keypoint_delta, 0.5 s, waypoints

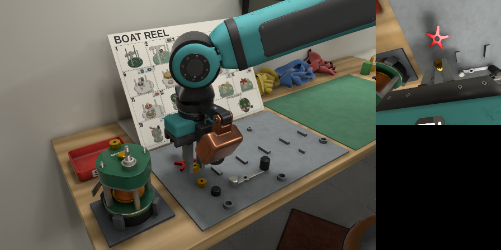R 8 369 486, 0 100 0, 85 0 53, 19. Camera 409, -1 49 87, 100 2 0

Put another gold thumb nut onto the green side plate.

R482376488506500500494500501
